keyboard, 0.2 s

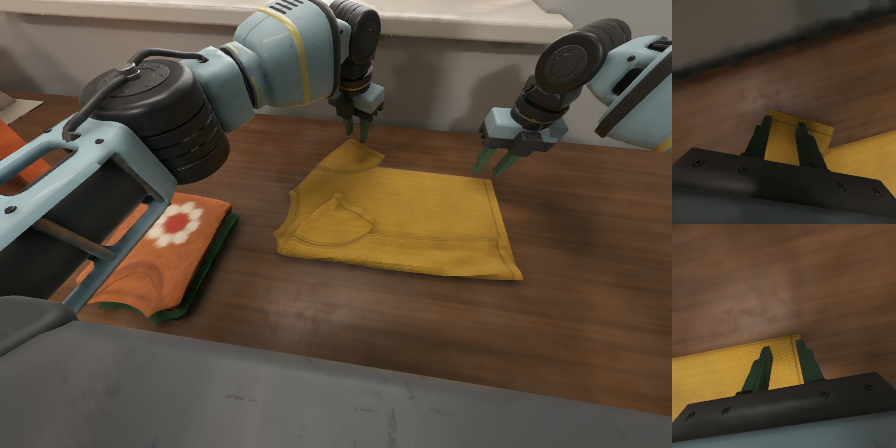R 324 336 360, 1 100 7, 99 0 -14, 34. L 50 336 484, 12 98 16, 78 0 -62, 34. Base. Head 8 57. Camera 1115, 0 84 55, 100 0 0

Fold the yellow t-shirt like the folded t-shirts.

R> f2 L> d1 f2
